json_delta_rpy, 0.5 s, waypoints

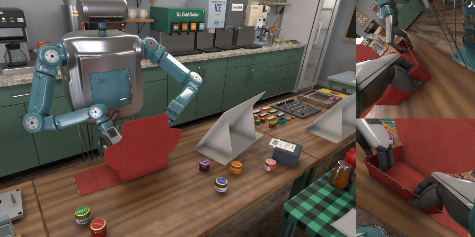R 338 -44 46, -11 26 -96, 99 4 -10, 1, tips 14 36 124, 21 52 125, 4 53 125. L 368 110 39, 0 0 -100, 2 100 0, 10, tips 16 -37 123, 21 -62 125, 4 -62 125. Base. Camera 1282 -382 706, -74 51 -44, 55 83 4

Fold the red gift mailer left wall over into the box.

{"right": {"position": {"x": -0.1, "y": 0.9, "z": -0.2}, "rotation": {"roll": 0.1, "pitch": 0.1, "yaw": 0.1}, "grip": 0.24, "thumb": {"thumb_x": 1.0, "thumb_y": -8.5, "thumb_z": 0.1}, "index": {"index_x": -0.4, "index_y": 13.9, "index_z": -0.1}, "middle": {"middle_x": 0.0, "middle_y": 12.4, "middle_z": 0.9}}, "left": {"position": {"x": -0.7, "y": -0.7, "z": 0.2}, "grip": 0.00, "thumb": {"thumb_x": 0.7, "thumb_y": -6.6, "thumb_z": -1.8}, "index": {"index_x": 0.0, "index_y": 4.3, "index_z": -0.9}, "middle": {"middle_x": 0.0, "middle_y": 2.6, "middle_z": -1.0}}, "base": {"forward": 0.1, "left": 0.0, "turn_left": 0.0}}
